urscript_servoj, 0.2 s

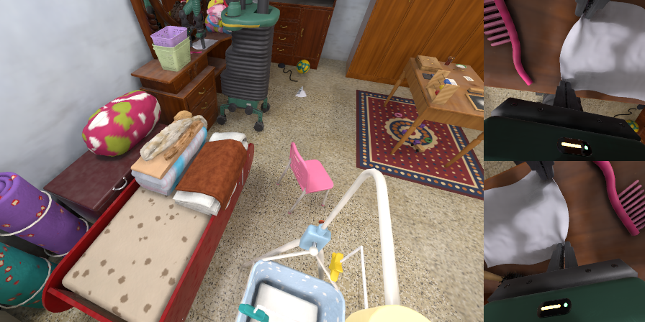R joints -17 86 32 48 -46 62 -126, 555 44 805, -3 -15 -99, 10 98 -15, 6. L joints -8 58 8 113 18 8 -12, 409 60 804, -2 -16 -99, -10 -98 16, 1. Torso joints 729. Base. Camera -514 2032 1579, 17 -63 -76, -96 -26 1
servoj([-0.2918, 1.4966, 0.5519, 0.8307, -0.7975, 1.0843, -2.2025]) # right
rq_move(241) # right
servoj([-0.1359, 1.0172, 0.1400, 1.9799, 0.3133, 0.1369, -0.2028]) # left
rq_move(253) # left
set_torso([0.729])
set_base([0.000, 0.000, 0.0000])

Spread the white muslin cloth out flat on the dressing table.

servoj([-0.3194, 1.5364, 0.5601, 0.7609, -0.7911, 1.0900, -2.2158]) # right
rq_move(206) # right
servoj([-0.1247, 1.0330, 0.1268, 1.9775, 0.3031, 0.1240, -0.2129]) # left
rq_move(247) # left
